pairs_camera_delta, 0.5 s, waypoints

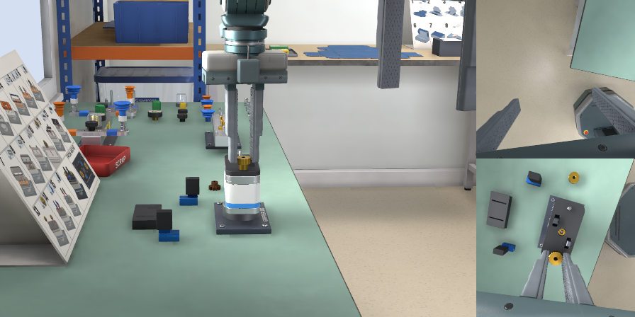R 9 -7 1240, -1 97 25, 98 -4 17, 23. L 199 -76 811, -1 97 26, -40 -24 89, 128. Base. Camera 439, 1 -97 -26

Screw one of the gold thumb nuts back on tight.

R: position x=+0 y=+1 z=+2 rotation rx=-0.5 ry=+69.0 rz=+18.2 grip=-5 | L: position x=+0 y=+0 z=+0 rotation rx=-0.1 ry=+0.0 rz=+0.0 | base forward=+0 left=+0 turn_left=+0.0
